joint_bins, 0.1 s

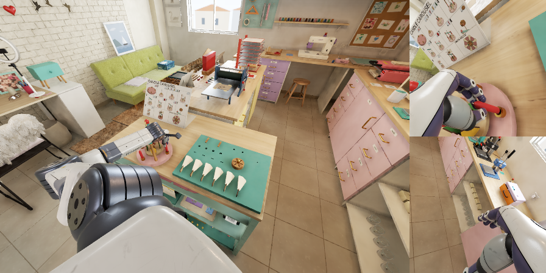R joints 102 40 -82 118 -112 102 -90, 514 -137 423, 0 0 -100, 96 -29 0, 96, tips 15 -12 123, 21 106 124, 4 106 125, -13 107 122, -28 104 102. L joints -44 53 36 99 27 -56 48, 313 689 105, -7 13 -99, -64 -77 -6, 5, tips 15 -37 124, 24 -59 125, 6 -55 125, -10 -43 56, -22 -42 51. Torso joints 823. Head 51 42. Camera 103 65 721, 47 58 -67, 77 -63 0

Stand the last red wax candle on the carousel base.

128 128 128 128 128 128 128 255 128 128 128 128 128 128 128 128 128 128 128 128 128 128 128 128 128 128 129 127 127 129 0 128 128 128 128 128 128 128 128 128 128 128 128 128 128 128 128 128 128
